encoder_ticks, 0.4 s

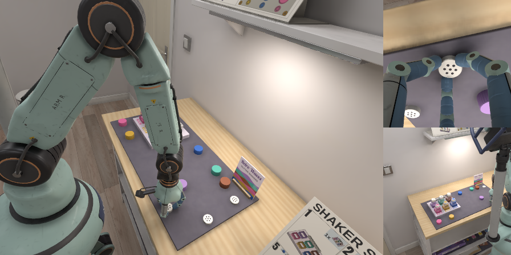R joints 24 27 137 9 12 -80, 294 -138 23, 0 0 -100, 68 73 0, 26, tips 0 -17 146, 19 10 146, -21 12 146. Torso joints 315. Base. Camera 89 -485 685, 49 64 -60, 84 -54 10
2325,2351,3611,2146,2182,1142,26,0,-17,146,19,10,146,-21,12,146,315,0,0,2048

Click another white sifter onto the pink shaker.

2319,2336,3613,2135,2195,1159,12,0,-3,139,-1,1,135,0,0,135,315,0,0,2048
